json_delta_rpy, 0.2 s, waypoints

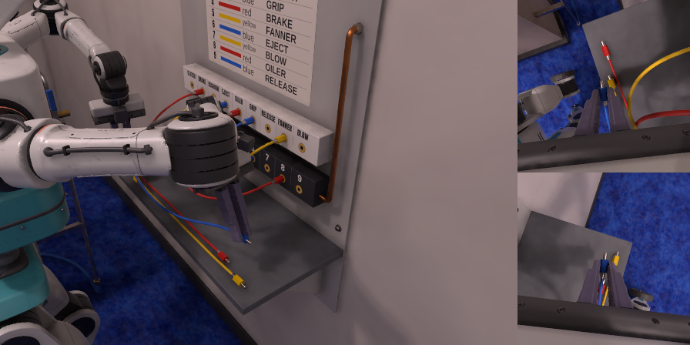R 405 -325 104, 6 -36 -93, -99 -16 0, 14. L 347 146 98, 2 8 -100, 98 -17 0, 14. Camera 7 -901 687, 52 67 -53, 80 -61 1

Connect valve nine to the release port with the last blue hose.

{"right": {"position": {"x": -3.5, "y": -1.4, "z": 4.6}, "rotation": {"roll": 0.0, "pitch": 0.0, "yaw": 5.0}, "grip": 0.00}, "left": {"position": {"x": -6.3, "y": -9.3, "z": 8.5}, "rotation": {"roll": 0.2, "pitch": 0.2, "yaw": -6.7}, "grip": 0.00}}
